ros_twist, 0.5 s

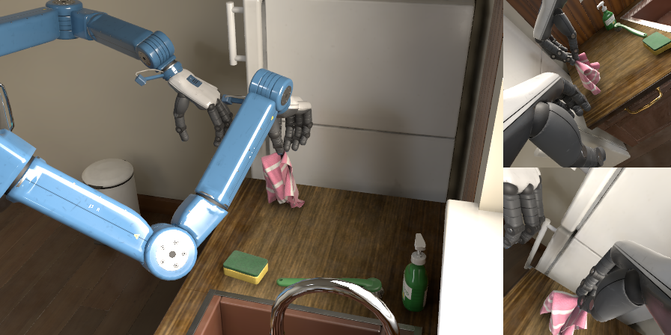R 825 -180 193, 8 8 -99, 71 70 11, 0, tips 19 53 176, 31 70 178, 5 69 177, -18 70 173, -39 73 155. L 676 14 171, -1 0 -100, -70 72 0, 80, tips 22 -16 176, 29 -117 178, 6 -117 178, -17 -118 173, -39 -120 155. Camera 105 -1440 1001, 38 77 -52, 88 -47 -4

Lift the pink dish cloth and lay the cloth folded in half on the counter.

right_twist: {linear: {x: 0.000, y: 0.000, z: 0.000}, angular: {x: 0.00, y: 0.00, z: 0.00}}
right_gripper: {position: 0.000}
right_thumb: {thumb_x: 0.000, thumb_y: 0.000, thumb_z: 0.000}
right_index: {index_x: 0.000, index_y: 0.000, index_z: 0.000}
right_middle: {middle_x: 0.000, middle_y: 0.000, middle_z: 0.000}
right_ring: {ring_x: 0.000, ring_y: 0.000, ring_z: 0.000}
right_little: {little_x: 0.000, little_y: 0.000, little_z: 0.000}
left_twist: {linear: {x: 0.000, y: 0.000, z: 0.000}, angular: {x: 0.00, y: 0.00, z: 0.00}}
left_gripper: {position: 0.081}
left_thumb: {thumb_x: 0.000, thumb_y: 0.000, thumb_z: 0.000}
left_index: {index_x: 0.000, index_y: 0.000, index_z: 0.000}
left_middle: {middle_x: 0.000, middle_y: 0.000, middle_z: 0.000}
left_ring: {ring_x: 0.000, ring_y: 0.000, ring_z: 0.000}
left_little: {little_x: 0.000, little_y: 0.000, little_z: 0.000}
